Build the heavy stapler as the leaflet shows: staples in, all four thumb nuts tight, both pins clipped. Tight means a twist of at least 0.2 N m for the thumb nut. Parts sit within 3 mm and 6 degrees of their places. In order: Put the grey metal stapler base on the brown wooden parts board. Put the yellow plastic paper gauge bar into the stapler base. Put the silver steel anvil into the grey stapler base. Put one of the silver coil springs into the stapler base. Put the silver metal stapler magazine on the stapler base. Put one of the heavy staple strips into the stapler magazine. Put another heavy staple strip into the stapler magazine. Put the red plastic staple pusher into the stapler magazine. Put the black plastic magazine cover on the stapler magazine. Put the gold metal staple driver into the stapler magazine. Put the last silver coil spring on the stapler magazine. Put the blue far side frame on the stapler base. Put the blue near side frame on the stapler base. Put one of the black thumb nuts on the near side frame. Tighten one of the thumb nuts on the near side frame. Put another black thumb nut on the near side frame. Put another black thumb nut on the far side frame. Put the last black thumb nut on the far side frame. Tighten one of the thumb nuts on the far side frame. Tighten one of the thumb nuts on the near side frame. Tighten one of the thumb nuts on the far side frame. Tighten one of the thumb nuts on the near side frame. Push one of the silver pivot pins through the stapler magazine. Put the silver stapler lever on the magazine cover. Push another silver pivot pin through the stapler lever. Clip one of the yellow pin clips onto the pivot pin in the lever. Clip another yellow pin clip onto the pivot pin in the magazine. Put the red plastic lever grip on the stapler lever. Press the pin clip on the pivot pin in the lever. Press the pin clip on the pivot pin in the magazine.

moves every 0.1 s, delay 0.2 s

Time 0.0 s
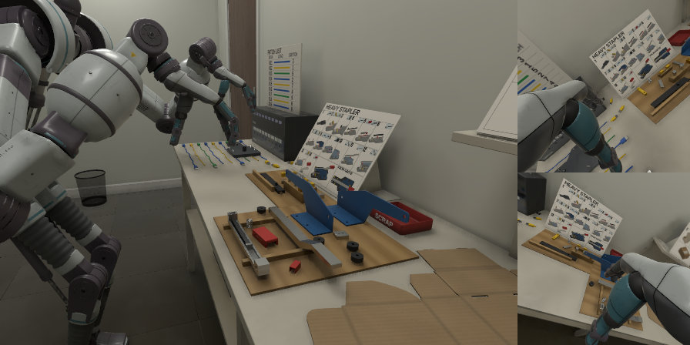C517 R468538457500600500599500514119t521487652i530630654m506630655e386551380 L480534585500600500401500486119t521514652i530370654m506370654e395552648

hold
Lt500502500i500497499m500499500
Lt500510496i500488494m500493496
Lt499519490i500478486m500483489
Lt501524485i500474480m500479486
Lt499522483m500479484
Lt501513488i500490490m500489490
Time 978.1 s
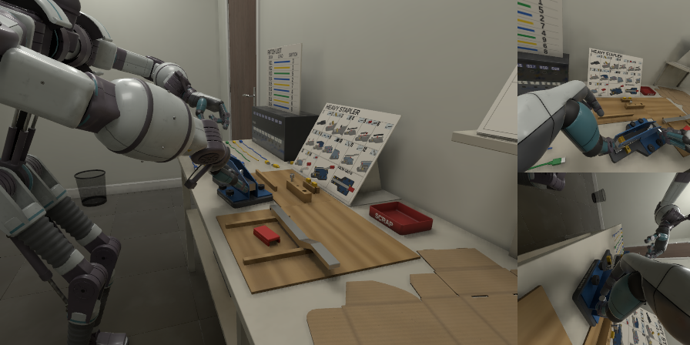C517 R489579483563569536451499587002t522542652i524574653m509554589e407491362 L463546558521571433405500470034t521480653i521405654m509445593e372495687

Ri501495499m500500496
Rt500501500i500499500m500500496
Rt499497502i499503502m500500496
Rt499496502m500501498
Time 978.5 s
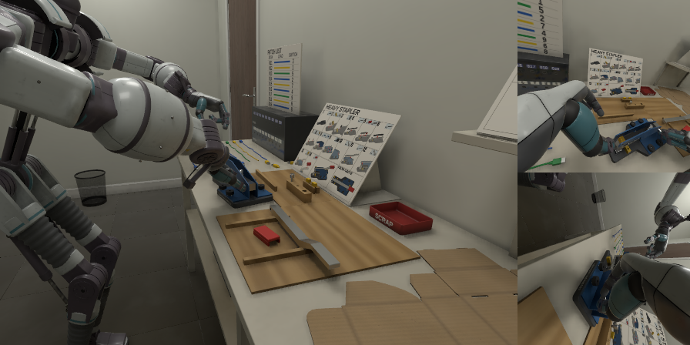C517 R489579482563569536451499587000t522545651i525572652m509555584e407491362 L463546558521571433405500470034t521480653i521405654m509445593e372495687

Ri499503501m500500501
Rt500501500m500500503
Rt500502500i500499500
Rt500504500i500498500
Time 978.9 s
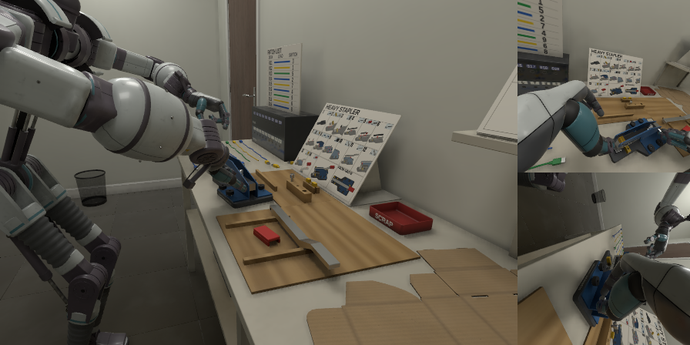C517 R489579482563569536451499587003t522542653i524575654m509555581e407491362 L463546558521571433405500470034t521480653i521405654m509445593e372495687

hold
Rt500503499i500497499m500500499
Rt500504499
Ri500496499
hold
Ri500497500
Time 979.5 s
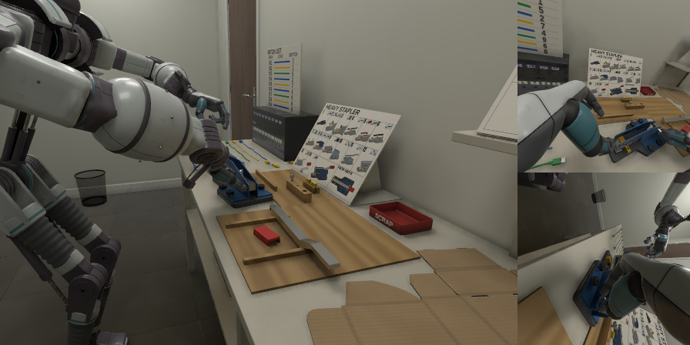C517 R489579482563569536451499587000t522544653i524574654m509555582e407491362 L463546558521571433405500470034t521480653i521405654m509445593e372495687

hold
R501500501
Rt501504499i501497499
Rt501505499
Rt501506499i501496499m500501499
R502500500t500505499i500497499m500501498
Rt500506499i500496499
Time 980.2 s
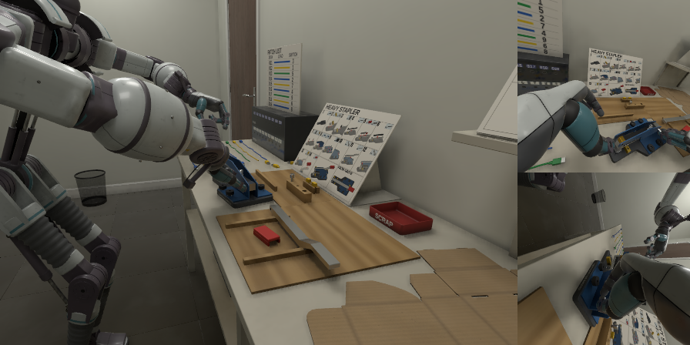C517 R489579482562569536451499587000t522544653i524573654m509555582e407491362 L463546558521571433405500470034t521480653i521405654m509445593e372495687

Rt500507498i500494498m500500498
R502500500i501493498
Rt500509497i501492498
Rt501510497i502491498m500500499
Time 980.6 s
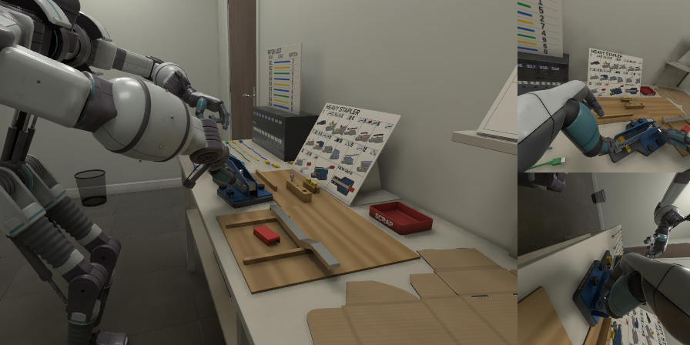C517 R489579482562569536451499587000t522545653i524573654m509556580e407491362 L463546558521571433405500470034t521480653i521405654m509445593e372495687

Ri501491497
R502500501t501509497
R502500502
Rt501505498i501496499m500500501
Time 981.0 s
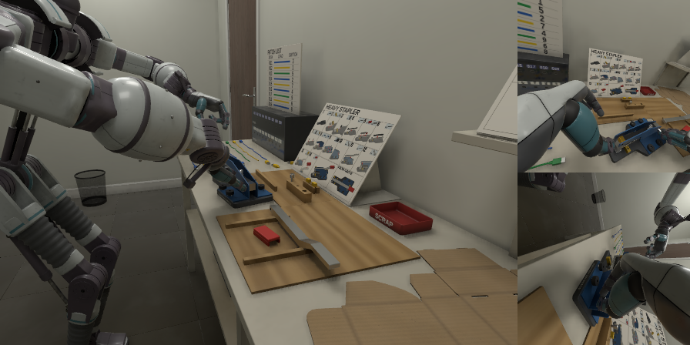C517 R489579482562569536451499587000t522545653i525573654m509556579e407491362 L463546558521571433405500470034t521480653i521405654m509445593e372495687

R502500502t500504499i500498500m500500503
hold
Rt500505499i500497499m500499504
R503500501
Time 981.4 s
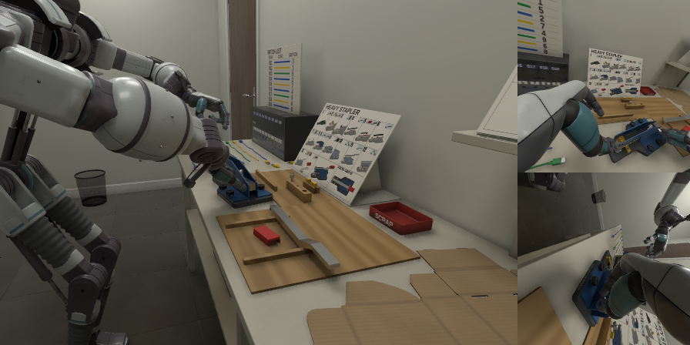C517 R489579482562569536451499587000t522544653i525572654m509556580e407491362 L463546558521571433405500470034t521480653i521405654m509445593e372495687

hold
hold
R503500501
hold
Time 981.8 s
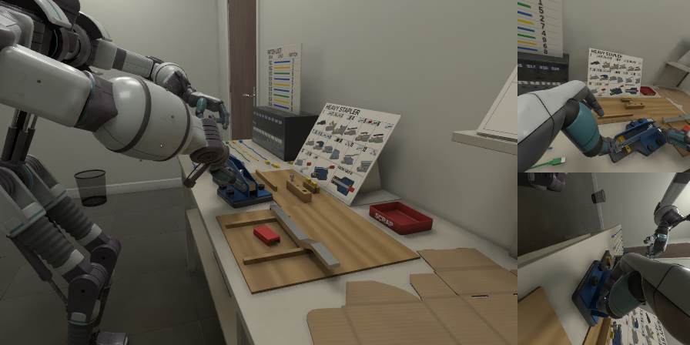C517 R489578482562569536451499587000t522544653i524573654m509554584e407491362 L463546558521571433405500470034t521480653i521405654m509445593e372495687

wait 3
R503501501
hold
R504501501
R504501502
hold
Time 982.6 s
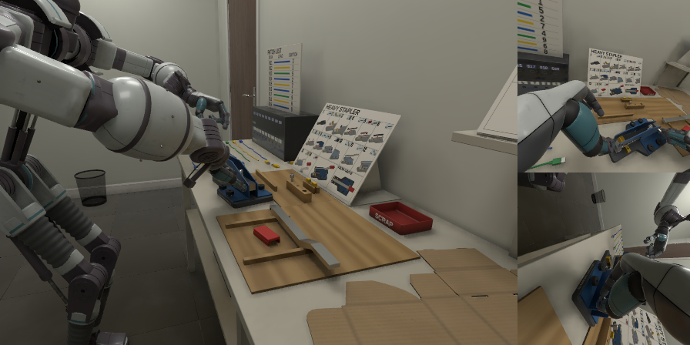C517 R489578482562569536451499587000t522544653i524573654m509555584e407491362 L463546558521571433405500470034t521480653i521405654m509445593e372495687

R504501502
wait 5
Rt500503499i500498499
R503501502t499500500i500499500
R502501502t500499500i500501500
R501502502
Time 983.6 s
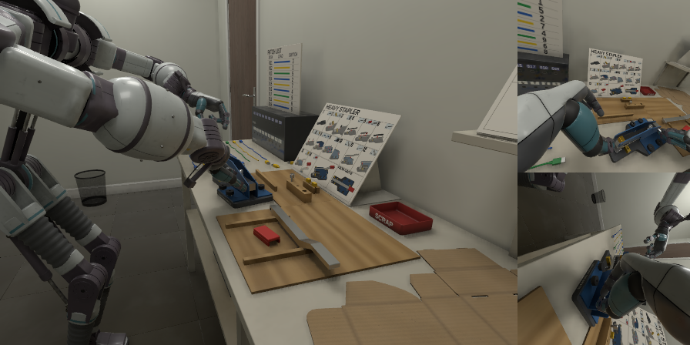C517 R489579482562569536451499587000t523544653i524573654m509555584e407491362 L463546558521571433405500470034t521480653i521405654m509445593e372495687

R500502501t500499500i500501500
Ri500501500
Rt500497500i499504500
Ri499504500
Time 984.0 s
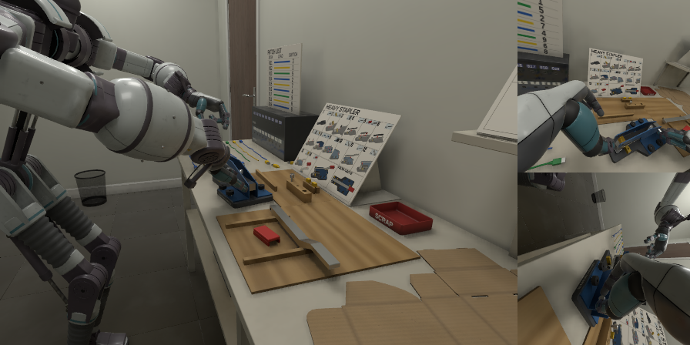C517 R489579483563569536451499587003t522541654i524575654m509555584e407491362 L463546558521571433405500470034t521480653i521405654m509445593e372495687

Rt500497499i499502500
Rt500497499m500500502
Rt500498500m500500503
Rt499499500i500501500
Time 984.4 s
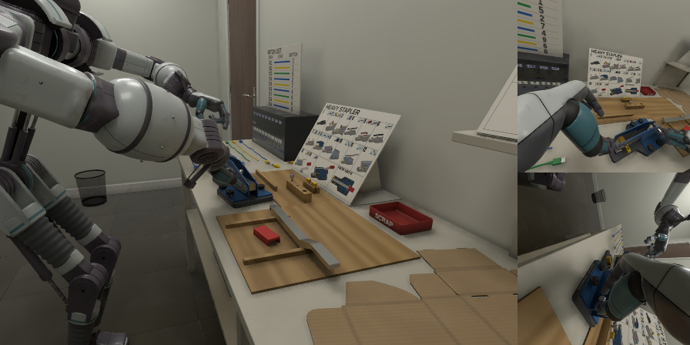C517 R489579483563569536451499587007t522539653i523578654m509555584e407492362 L463546558521571433405500470034t521480653i521405654m509445593e372495687

Rm500500503
Rm500500503
hold
Rt500503500i500498500m500500505
Rt500504500i500497500
hold
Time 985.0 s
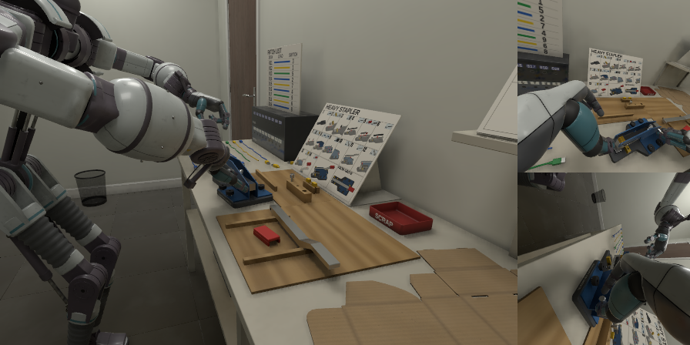C517 R489579483563569536451499587009t521537653i523579654m509554589e407492362 L463546558521571433405500470034t521480653i521405654m509445593e372495687

Rt500503500i500497500
Rt500503500i500497500
Rt500503500
Rt500498500i501497500
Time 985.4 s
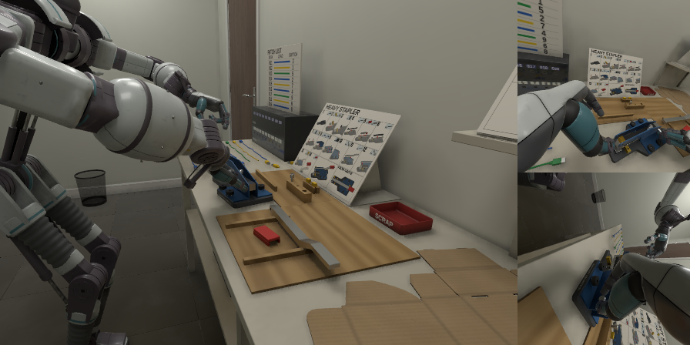C517 R489579483563569536451499587004t522541653i524576654m509554593e407492362 L463546558521571433405500470034t521480653i521405654m509445593e372495687

Rt500501500i500499500
Rt500505499i500496499m500500498
Rt501510498i501493498m500499496
Rt501506499i501496499
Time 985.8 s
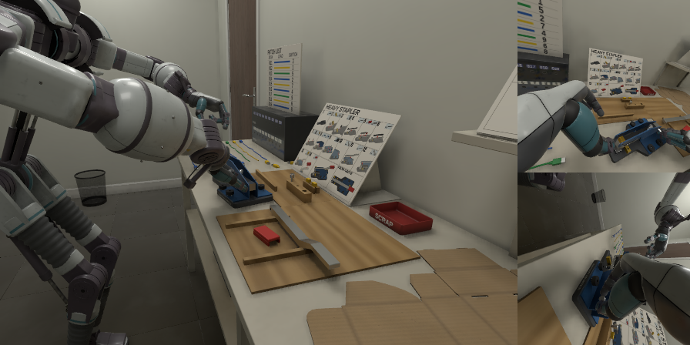C517 R489579483563569536451499587003t521541653i524574655m509554593e407491362 L463546558521571433405500470034t521480653i521405654m509445593e372495687

Rt501506499i501495499m500500496
Rm500500496
Rt500506498m500500496
Rm500500496
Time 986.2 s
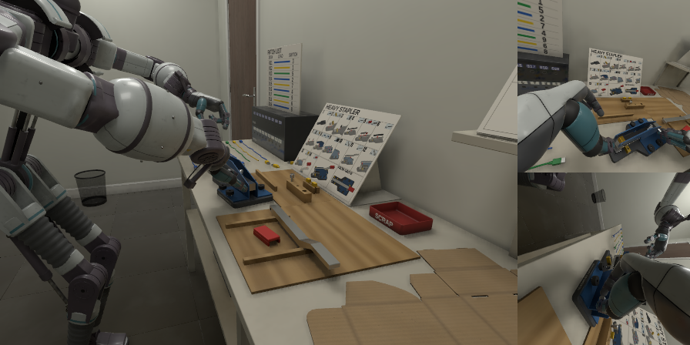C517 R489579483563569536451499587001t522543653i524574655m509554588e407491362 L463546558521571433405500470034t521480653i521405654m509445593e372495687

Rt501507498i501494498m500500496
Rm500500496
Rm500500496
Rm500501497
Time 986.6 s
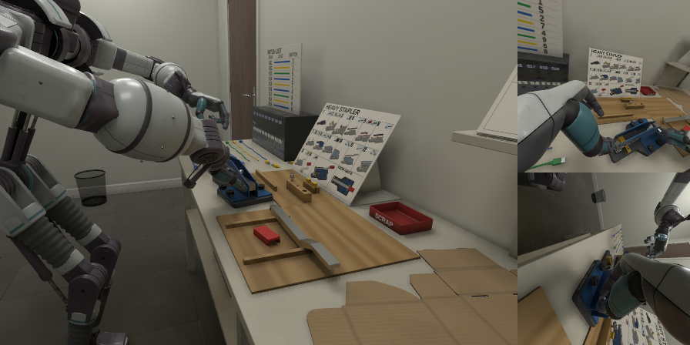C517 R489579483563569536451499587000t521543653i524573655m509554583e407491362 L463546558521571433405500470034t521480653i521405654m509445593e372495687

R501501500t501508498
Rm500502498
hold
Ri501493498
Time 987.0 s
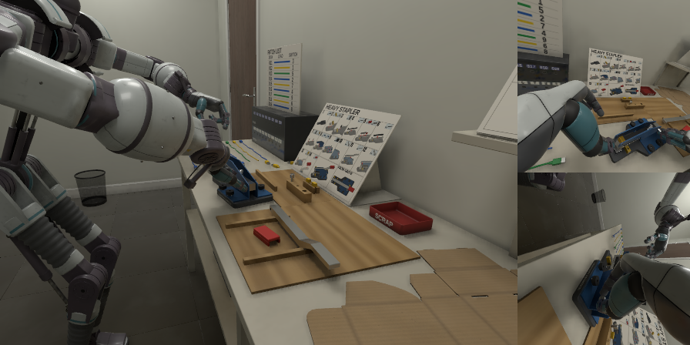C517 R489579483563569536451499587001t522543653i524573655m509555580e407492362 L463546558521571433405500470034t521480653i521405654m509445593e372495687

hold
R501500499
hold
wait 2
Rt501505499i500495499
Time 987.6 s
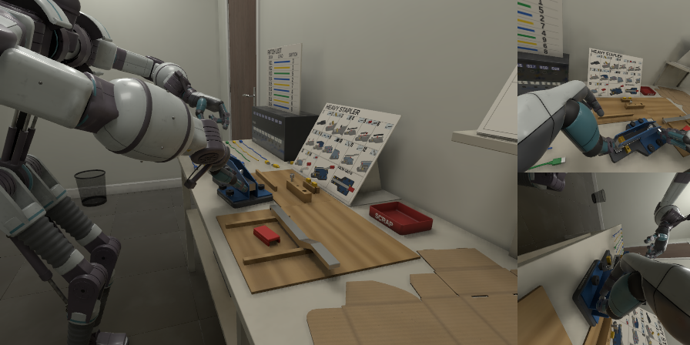C517 R489579482562569536451499587001t521543653i524573655m509556578e407492362 L463546558521571433405500470034t521480653i521405654m509445593e372495687

R501501499t501504499i500497499m500499502
Rm500499503
R501500499m500499503
Rt502505499i501495499
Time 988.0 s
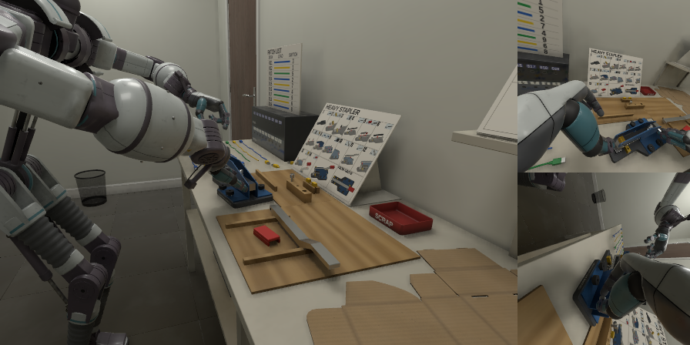C517 R489579482563569536451499587001t521543653i524574655m509556579e407492362 L463546558521571433405500470034t521480653i521405654m509445593e372495687

R501500500t501503499i500496499m500500501
Rm500500501
hold
hold
R501500500
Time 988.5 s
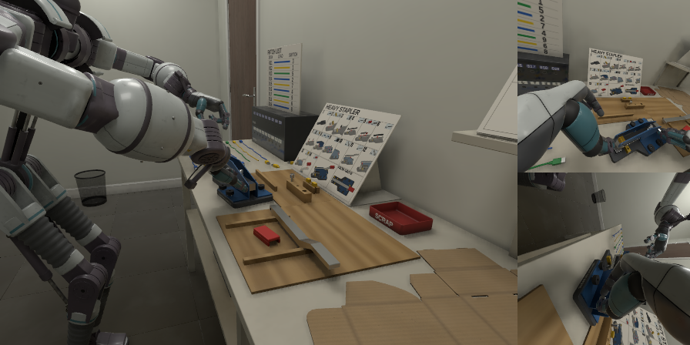C517 R490579482562569536451499587001t522543653i524575655m509555582e407492362 L463546558521571433405500470034t521480653i521405654m509445593e372495687

hold
hold
R501500501
R502500501
Rt501504499i501495498
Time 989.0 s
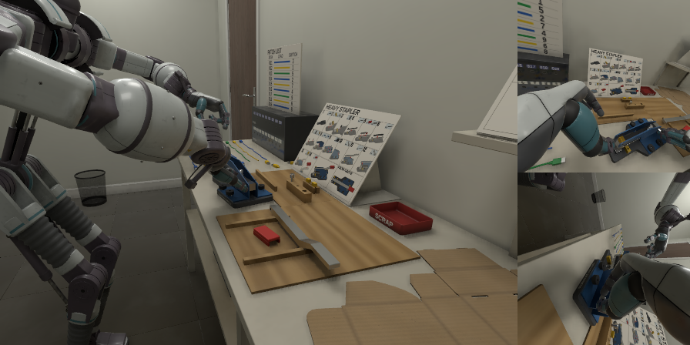C517 R490579482562569536451499587001t522543653i524575655m509555582e407492362 L463546558521571433405500470034t521480653i521405654m509445593e372495687

Rt500505499i501494498
Rt500506499i501493498m500500498
Rt500507498i501492498
Rt500508498i501491498m500501497
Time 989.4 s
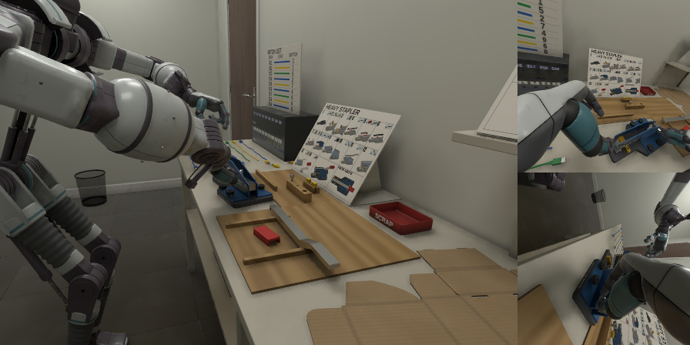C517 R490579482562569536451499587001t523544653i524574654m509555582e407492362 L463546558521571433405500470034t521480653i521405654m509445593e372495687

Rt500508497i502490497
hold
R502501501
hold
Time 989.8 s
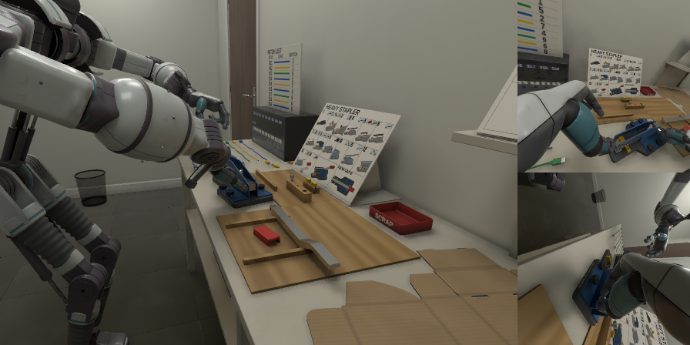C517 R490579482562569536451499587000t523544653i524574655m509556579e407492362 L463546558521571433405500470034t521480653i521405654m509445593e372495687

hold
Rt500504499i500495499
Rt500500501i500499500
Rt500499500i500501500
Rt500499500
Rt500499499i500501499
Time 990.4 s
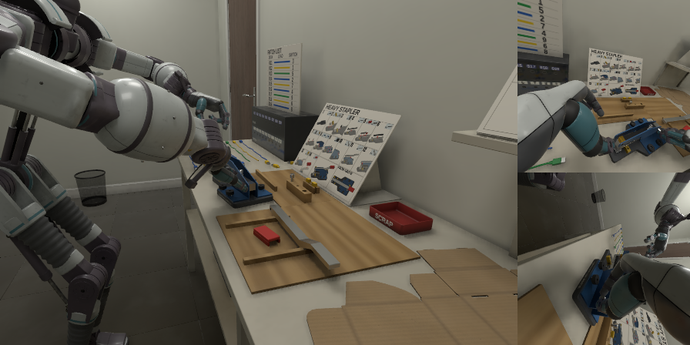C517 R490579482562569536451499587001t523544653i524574655m509556579e407492362 L463546558521571433405500470034t521480653i521405654m509445593e372495687

Rt500498500i500501500
Rt499493500i499505500m500500501
R501500501t499491500i499506500m500499506
Rt498490501i499506500m500498509
Rt498496500i499503500m500498509
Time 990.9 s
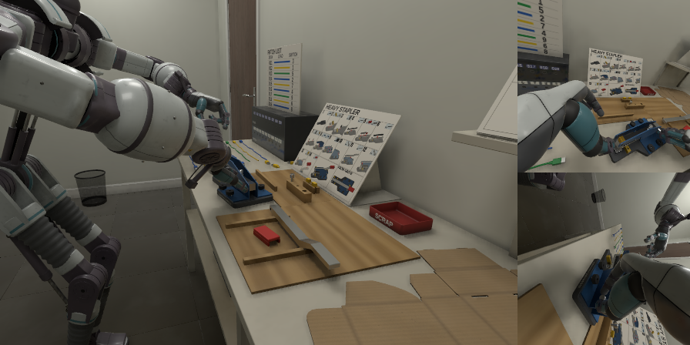C517 R490579482563569536451499587004t524542652i524577655m509556579e407492362 L463546558521571433405500470034t521480653i521405654m509445593e372495687

Rt499500501m499500507
Rm500499504
R499500500m500500503
R498500499i499501501m500500502
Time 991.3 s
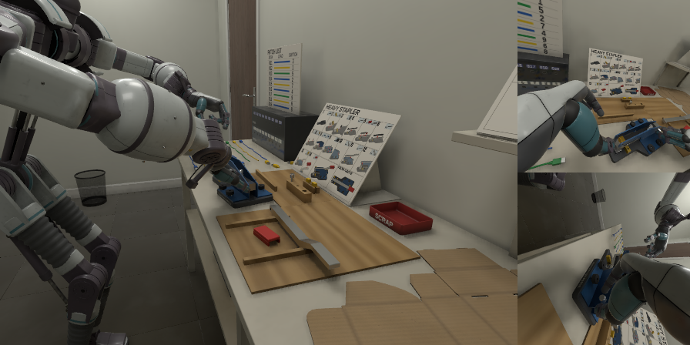C517 R490579483563569536451499587013t521534653i523581654m509554589e408492362 L463546558521571433405500470034t521480653i521405654m509445593e372495687

R495500497
R492500495
R490495493500502501500i500499500
R489487490499505503500
